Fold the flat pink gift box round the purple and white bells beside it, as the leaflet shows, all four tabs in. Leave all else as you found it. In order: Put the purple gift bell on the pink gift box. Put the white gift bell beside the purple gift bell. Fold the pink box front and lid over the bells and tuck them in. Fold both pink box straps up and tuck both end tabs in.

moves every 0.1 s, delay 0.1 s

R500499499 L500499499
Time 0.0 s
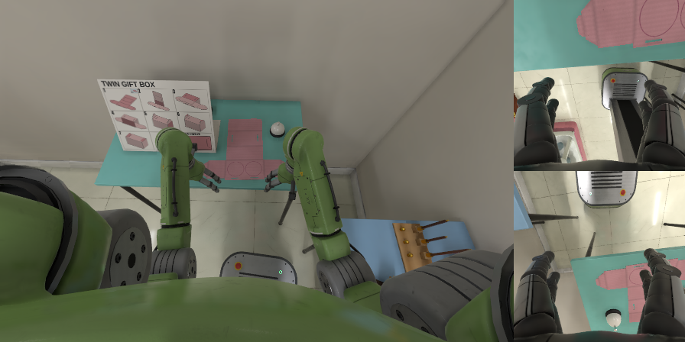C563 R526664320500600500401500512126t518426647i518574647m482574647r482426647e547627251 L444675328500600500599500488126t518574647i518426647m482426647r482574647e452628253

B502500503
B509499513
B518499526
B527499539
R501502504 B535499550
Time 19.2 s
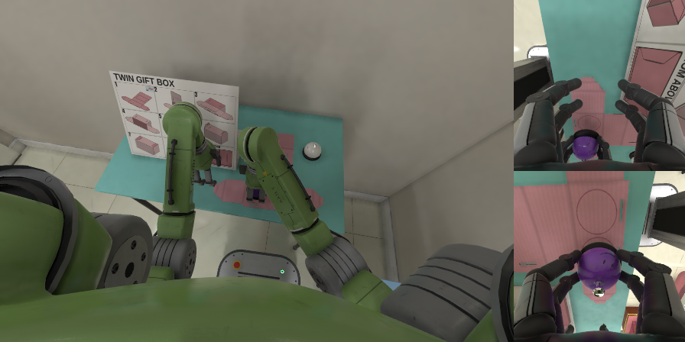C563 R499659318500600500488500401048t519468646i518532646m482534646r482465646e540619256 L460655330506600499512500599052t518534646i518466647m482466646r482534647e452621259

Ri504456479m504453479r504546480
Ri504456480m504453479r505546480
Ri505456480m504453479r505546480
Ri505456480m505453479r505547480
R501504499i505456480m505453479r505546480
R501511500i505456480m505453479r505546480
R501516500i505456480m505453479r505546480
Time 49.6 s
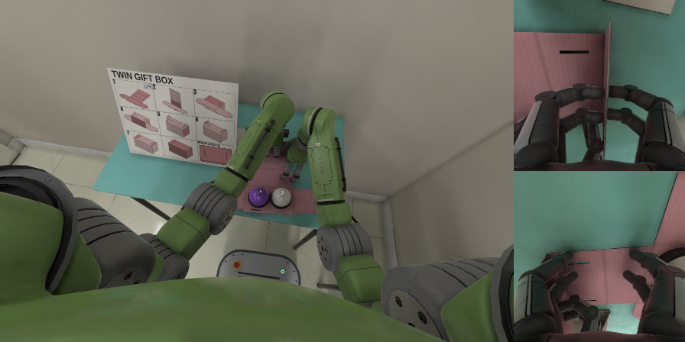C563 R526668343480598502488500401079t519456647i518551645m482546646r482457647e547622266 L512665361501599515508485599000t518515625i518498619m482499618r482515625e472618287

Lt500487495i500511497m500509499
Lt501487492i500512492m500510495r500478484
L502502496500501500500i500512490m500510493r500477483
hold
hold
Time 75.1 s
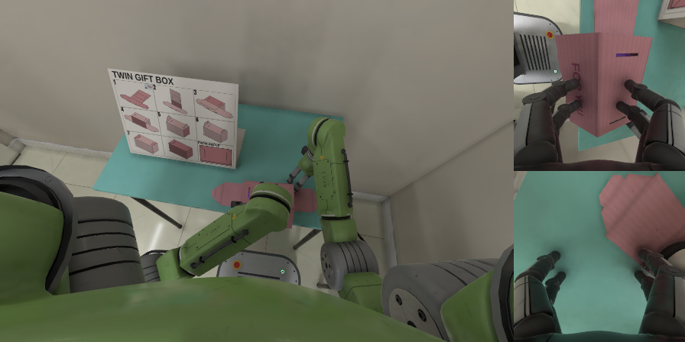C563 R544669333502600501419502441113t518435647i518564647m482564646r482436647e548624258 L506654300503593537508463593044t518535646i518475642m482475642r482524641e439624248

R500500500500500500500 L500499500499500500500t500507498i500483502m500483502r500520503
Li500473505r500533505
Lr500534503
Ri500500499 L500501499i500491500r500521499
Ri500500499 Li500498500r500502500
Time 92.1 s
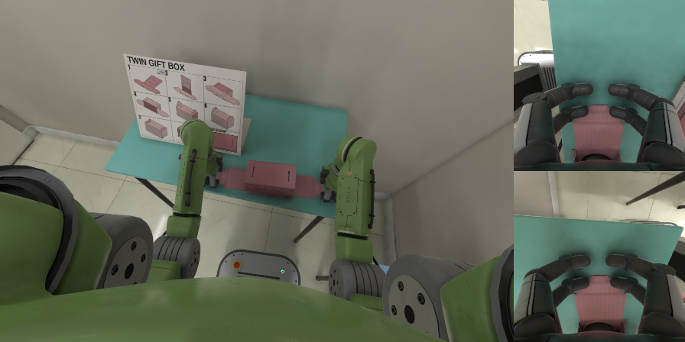C563 R562675323500600500488500401017t518482628i518516628m482523630r482477630e550622247 L458675335500600500512500599018t518518628i518484628m482477630r482523630e452629260

R499492499 L501492499
R498485500 L502485499
R496480500 L504479499
R493475500 L507475499
R490474500 L510474498
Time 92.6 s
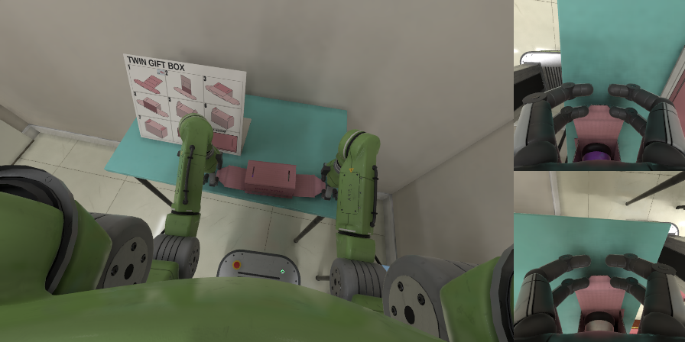C563 R561667323500600500488500401017t518482628i518516628m482523630r482477630e550619248 L460667335500600500512500599018t518518628i518484628m482477630r482523630e452625261

R486473501 L513474498
R485476501 L514475497
R489485500 L510484498
hold
hold
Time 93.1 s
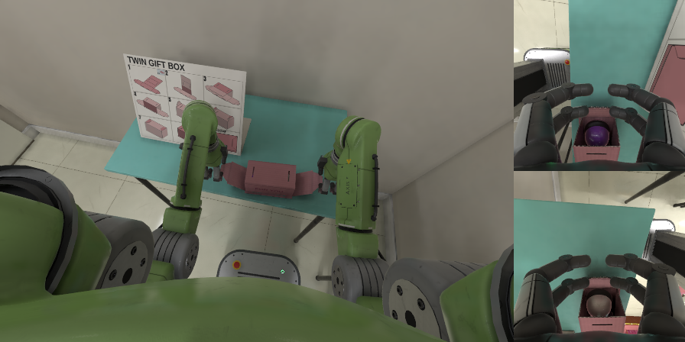C563 R556658323500600500488500401017t518482628i518516628m482523630r482477630e550615249 L464658335500600500512500599018t518518628i518484628m482477630r482523630e453619262

Re500501500 Le500493499
L500499499
hold
R500499499
hold
hold
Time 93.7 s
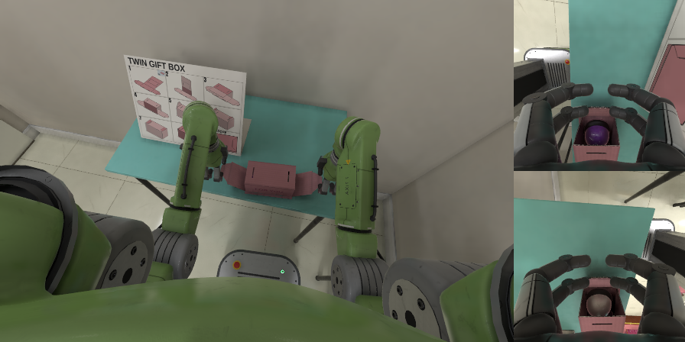C563 R556659323500600500488500401017t518482628i518516628m482523630r482477630e550616249 L464659335500600500512500599018t518518628i518484628m482477630r482523630e453618262

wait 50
R500498499 L500498499
R502496499500503501500t500499501i500502501m500494498r500506498 L499497499499498499500t500501501i500498501m500506498r500494498
R510496498498517503500t500492502i500509502m500502500r500498500 L491496501497483497500t500508502i500491502m500498500r500502500
R518497498495532506500t500494502i500508503m500501501r500499501 L483497502494467496500t500506502i500492503m500499500r500501500
R514500501494539507500t500492501i500510502m500506500r500494500 L486499504493461495500t500508501i500490502m500494500r500506500
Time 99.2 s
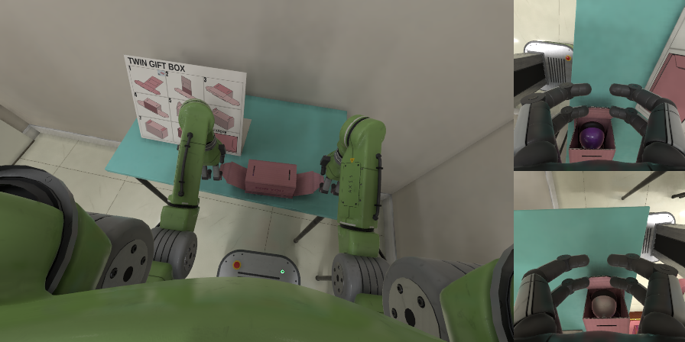C563 R558658323497600498473498404026t518478630i518520629m482523630r482477630e550616250 L462658335503600498497502600027t518522630i518480629m482477630r482523630e453617262

R506502504495538507500t500498501i500503501m500502501r500498501 L495502504493463495500t500501501i500497501m500498501r500502501e498494510
R501504505495536506500t500499500i500502500m500501500r500498500e504502509 L501504505494464495500t500501500i500498500m500498500r500502500e498502510
R499504504495535506500t500503500i500498500m500497500r500502500e504500506 L502504505494465495500t500497500i500502500m500503500r500497500e498502508
R499504504495535506500e503498504 L502504505494465495500t500496499i500503499m500503499r500497499e498501506
R499506505496535506500t500504500i500498500r500503500e503501503 L502506504494465495500t500497500i500502500m500502500r500498500e498502504
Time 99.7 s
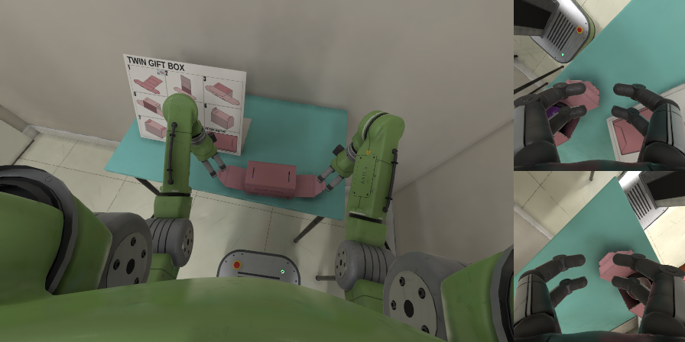C563 R560659325481598495417482447032t518476631i518524630m482524631r482475631e553615255 L461659338517598491433518572032t518524630i518476630m482476630r482524630e451613267

R499507505496536506500t500501499i500497499m500497499r500503499 L503507504494464495500i500503499m500503499r500497499e498501501
R498508503495536506500t500506498i500490496m500490496r500510496e502509501 L503508502494464496500t500494498i500511496m500511496r500489496e498501498
R497511501495535506500t500502500i500496500m500496500r500504500 L503512500494466496500t500498501i500504501m500504501r500496501
R497515500496531506500t500502501i500497501m500497501r500503501 L503515499495470495500t500498501i500502502m500503502r500497502
R497523499498519507500t500498501i500501502 L503524498496481494500t500500499i500502501m500502501r500498501
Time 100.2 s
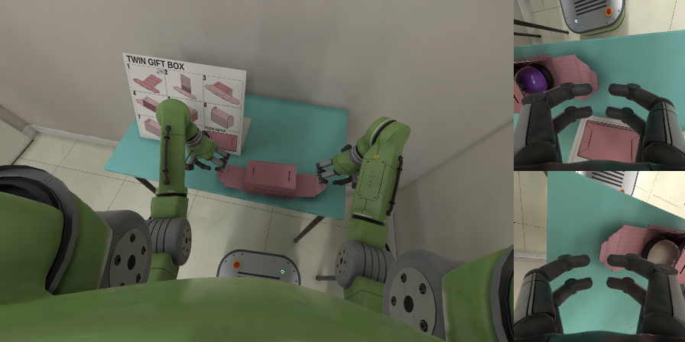C563 R559663327470595502405470505022t518481630i518518630m482518630r482482630e554620254 L463664339530595495406530518021t518519631i518482630m482482630r482518630e450613266

R496528499500507506500t500505497i500490495m500489495r500510495 L503527499498492494500t500492495i500513493m500513493r500487493
R494522500501501501500t500501500i500500501m500500501r500501500 L506522499500499499500t500500499i500501500m500501500r500499500
R492511501501500496500t500503499i500496499m500497499r500504499 L508510499502500503500t500501502i500496502m500496502r500504502
R493502500t500499502i500504503m500505503r500495503 L506503498502500504500
Ri500503502
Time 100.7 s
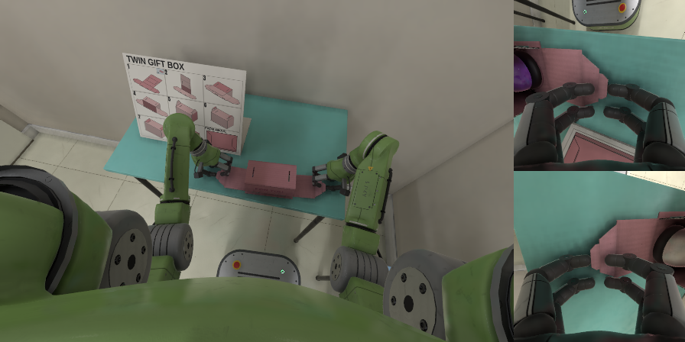C563 R556672328469595504406469511017t518482630i518514629m482514629r482486629e553626252 L466672339531595497406531512019t518518630i518484630m482484630r482516630e451617264

Ri500505502 L501500498t500499501
hold
Ri500503501m500501500
R500501499499500498500t500502500i500500501 L501501499500500502500
R499502499498500490500i500499500m500502500 L502502499501500510500
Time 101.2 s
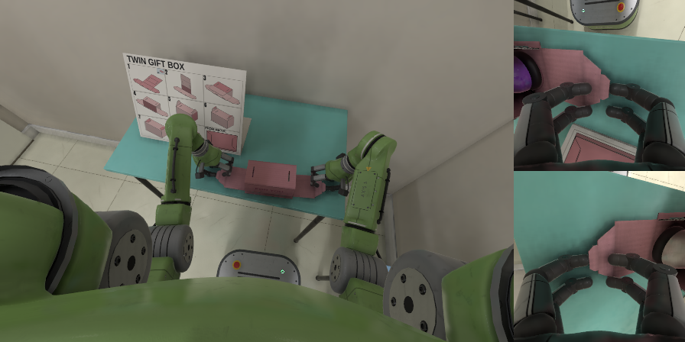C563 R556672328469595504406469511022t518481631i518519631m482517630r482482631e553626253 L466672339530595497406531512021t518519631i518482630m482482630r482518630e451617264

R498503500498500482500 L503503499502500518500
R498503500498500477500 L504503498503500522500t500498499
R498503499497500477500t500502499i500499500m500500501 L504503498503500522500
R496501499498500481500t500503499m500499500 L505501499503500519500t500497499i500500501
R496501499498500487500 L505500499502500514500t500496498m500499501
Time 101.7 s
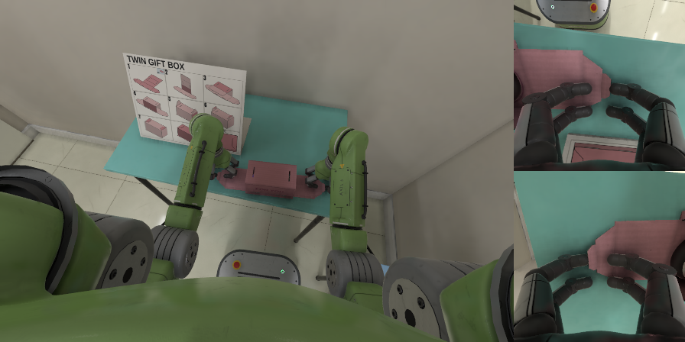C563 R556673328501600500401501512021t518481632i518518630m482518630r482482631e551625253 L466674339499600500401499512022t518520632i518483630m482483630r482518630e453618263

R497503499499500493500t500504498 L505499499501500509500t500495498
R498504499m500501501 L505500499501500506500t500494497i500498502m500498502
R499504499i500502502m500502502 L506500499501500507500t500493497
Ri500503503m500503503 L508499498501500509500t500493496
Ri500504503m500504503 L509500498t500493497i500497502
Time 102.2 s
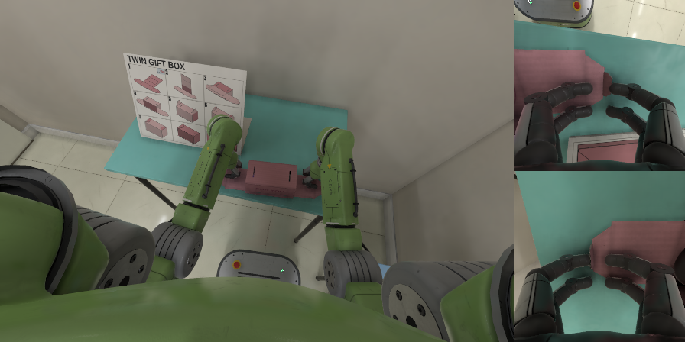C563 R555674328510599499401510512016t518483630i518515629m482515629r482482631e550625253 L467673339481598502403481512021t518520631i518483631m482483631r482518630e456618265

Ri500505503m500505503 L510502498t500493497m500498501
Ri500506503 L508503498500500496500i500499500m500499500
R500503499499500499500i500506504m500506504 L506503499499500493500
R499501499499501498500t500501499i500506504 L503504499499500493500t500499500
R497500499499501496500i500506504m500506504 L502505500499500496500i500497501
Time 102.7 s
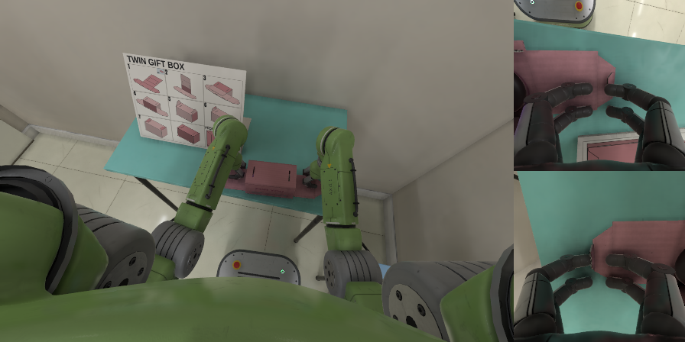C563 R555673329511599499401511512017t518483630i518516630m482517630r482482631e549625254 L471673339486599502402486512014t518513628i518484630m482483630r482518630e455617265

R495500499499500492500 L501505499500500498500t500502501m500497502
R494500500498500491500i500506503
R492501500499500494500t500501500 Lt500503501i500495503m500495503
R492502500 Lt500503502
R492503500500500503500t500501499 Lt500504502i500494504m500494504
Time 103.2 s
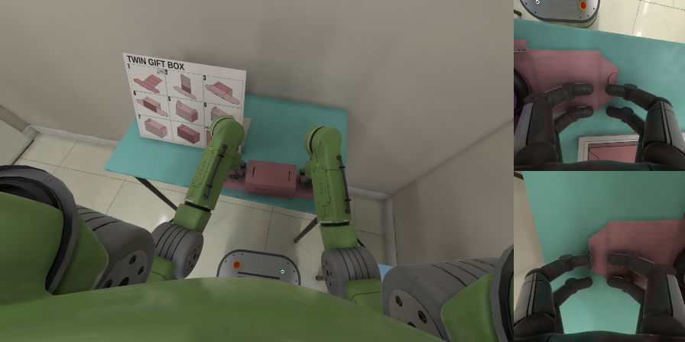C563 R553672329520598498403521512021t518481631i518518631m482518631r482482631e548624255 L471674339488599502401488512014t518515629i518485629m482484629r482518630e455618265

R493503500500500507500t500503498 Li500493504
R494503500500500507500t500505497 Lt500504502i500493504m500494504
R497503500500500504500t500505497 L499503499t500503502i500493504m500493504
R502500499500500498500t500504498i500504502m500504501 L495499500500500504500t500503502i500493504m500493504
R507497498499500495500 L492496500500500506500t500501502i500493504
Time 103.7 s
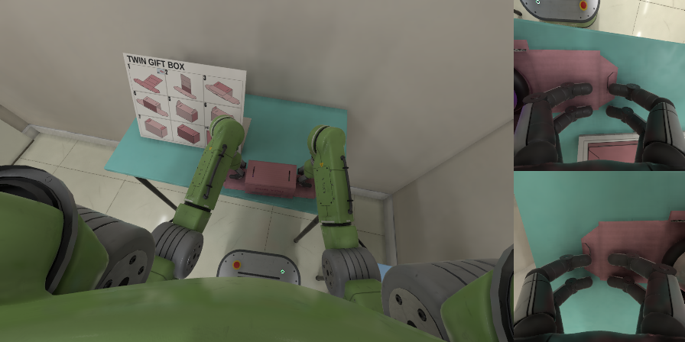C563 R552673329514599499402514512020t518484629i518520632m482520632r482482631e549624254 L470673339487599502402487512022t518519631i518481631m482481631r482518630e455617265

R511496498500500503500t500501500i500502501m500502501 L489495501499500498500i500495503
R512495498501500513500t500499501i500499500m500498499 L488495501498500487500t500499499
R510496498503500519500i500497498m500496498 L490495500498500481500t500498498i500502499m500502499
R506497498503500519500t500498502i500496498 L494496499498500481500i500505498m500504498
R503498498502500512500t500498501 L497498499499500488500i500505497m500504497
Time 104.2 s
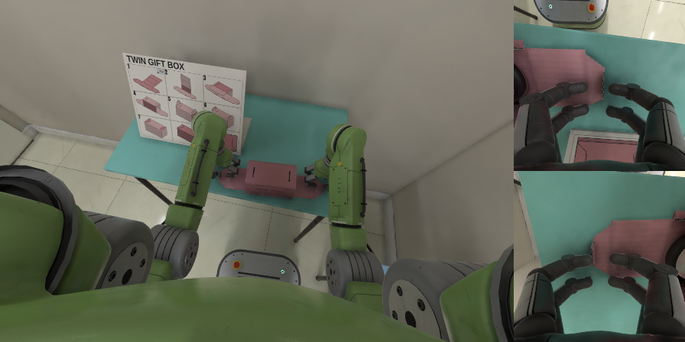C563 R556671328494600501401494512020t518484630i518520631m482519631r482482631e551625253 L466671339507600499401507512024t518518630i518478633m482479632r482518630e453616263

Rt500498501 Lm500503498
Li500502499
R500500500500500500500
hold
hold
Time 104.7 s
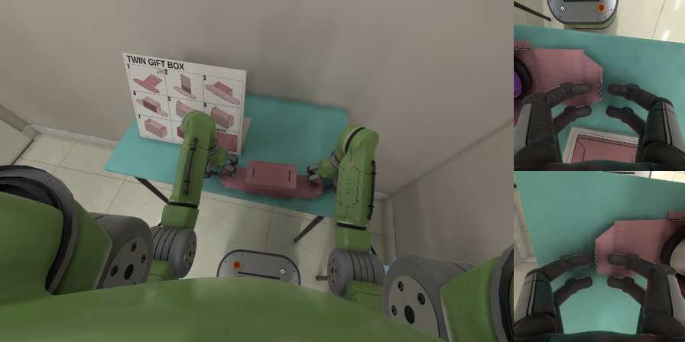C563 R556671328490599501401490512020t518482631i518518631m482518630r482482631e551625253 L466671339510599499401510512020t518518630i518482631m482482631r482518630e452616263

hold
L499500498
L499500498499500500500
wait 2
R500500499500500501500 L500500499500500498500
R500503499501500508500 L501503499499500492500
